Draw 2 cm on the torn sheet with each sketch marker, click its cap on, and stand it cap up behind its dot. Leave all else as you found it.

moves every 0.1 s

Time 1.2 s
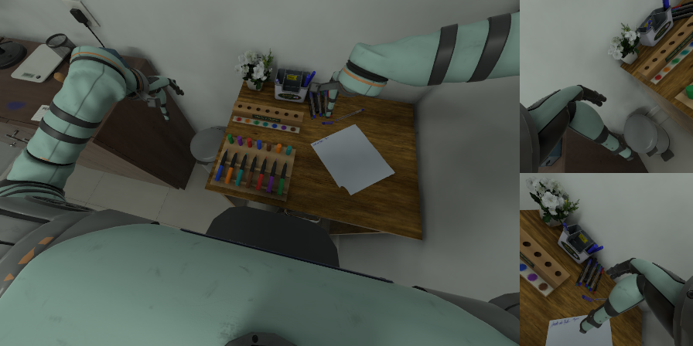C569 R547599342500600500522500598081t513490603i518589604m503589605e600521285 L433601344500600500478500402080t513510603i518411604m503411605e380582270

R501499499 L501498499
B497504500
B488514501
B478525502
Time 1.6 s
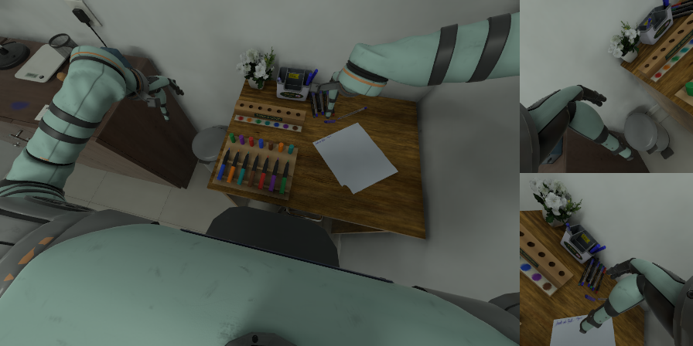C570 R546599342499600499522501598081t513490603i518589604m503589605e598521284 L432600343499600499478499402080t513510603i518411604m503411605e378582269

B472533502
B470536502
B472533502
B480524501
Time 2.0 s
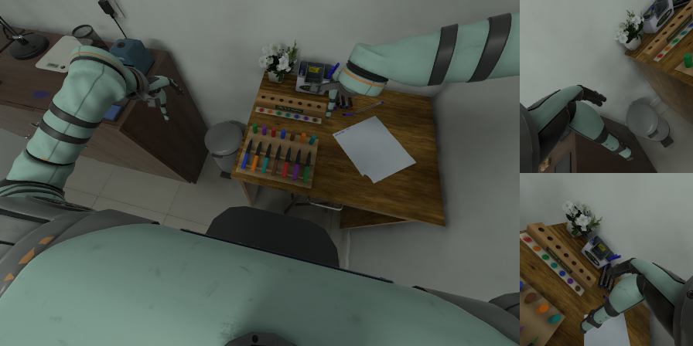C569 R548598343501600500522500598081t513490603i518589604m503589605e604522287 L434601344501600500478500402080t513510603i518411604m503411605e385582272

B491511501
hold
hold
R501499499
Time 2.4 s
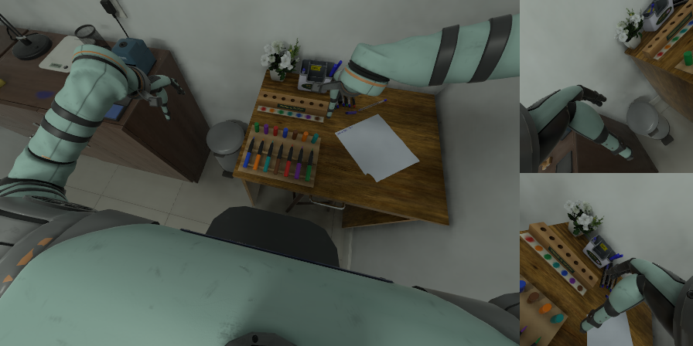C569 R547599342499600499522501597081t513490603i518589604m503589605e599522284 L433600344499600499478499402080t513510603i518411604m503411605e379582270

hold
hold
hold
hold
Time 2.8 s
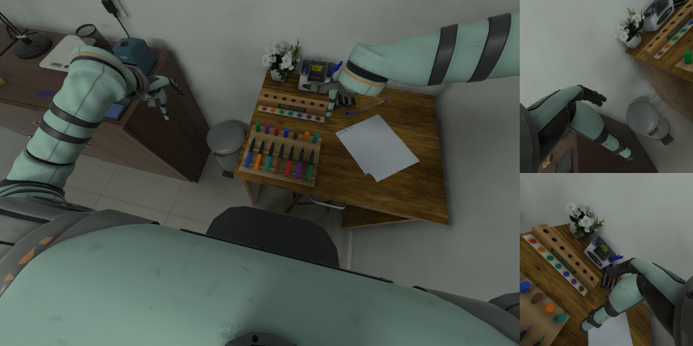C569 R547598342500600500522500598081t513490603i518589604m503589605e601521285 L433601344500600500478500402080t513510603i518411604m503411605e381582270

hold
hold
hold
hold
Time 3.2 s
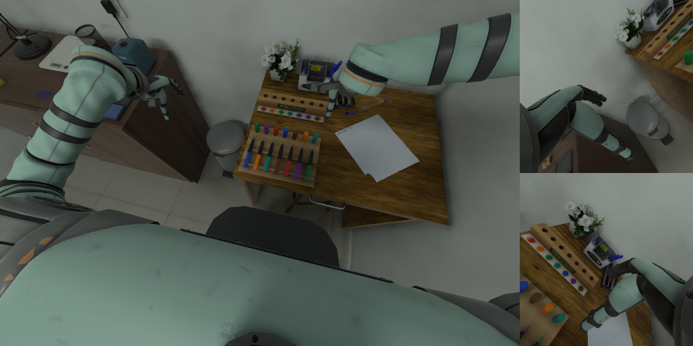C569 R547599342500600500522500598081t513490603i518589604m503589605e600521285 L433601344500600500478500402080t513510603i518411604m503411605e380582270

Li501500500
Li502500500m501500500
Lm502500500
hold
hold
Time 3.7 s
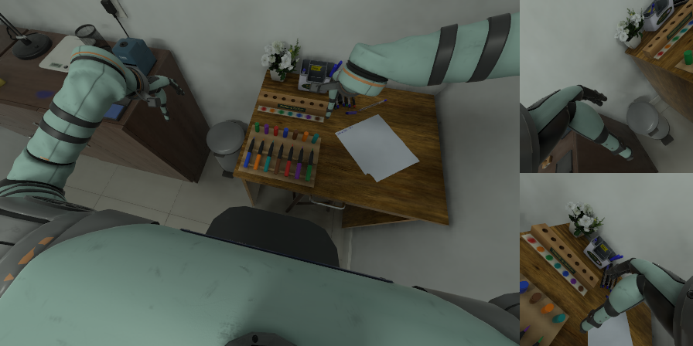C569 R547599342500600500522500598081t513490603i518589604m503589605e600521285 L433601344500600500478500402080t513510603i520411604m505411605e380582270

hold
hold
R500501495501496500500t500502501i500498501m500498500 L506500499500502500500t500498501i500505501m500502500
R499505491501490501500t500507501i500493501m500492500 L514503500500504500500t500493501i500510501m500508500
R498510485501483501500t500511501i500489501m500488500 L524506500500507500500t500488501i500514501m500512500
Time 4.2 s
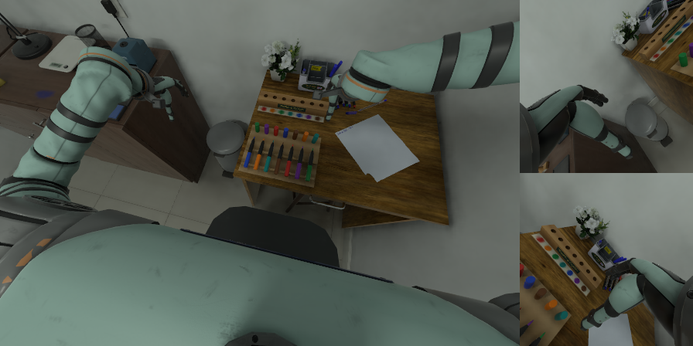C569 R547600341500600501515499599081t513492604i518586605m503587605e602522284 L436602344500600500475500403080t513509604i520416605m505413605e382583272

R497514480502476502500t500512500i500488500m500488500 L533509501500509500500t500488501i500512500m500512500
R496517475503470502500t500512500i500489500m500488500 L542512502500512500500i500511500m500512500e522517520
R496520471503466502500t500512500i500489500m500488500 L549515502501515500500t500494499i500511500m500512500e528521521
R495522470503463503500t500513500i500488500m500488500 L552516502501516500500t500497498i500511500m500512500e531520521
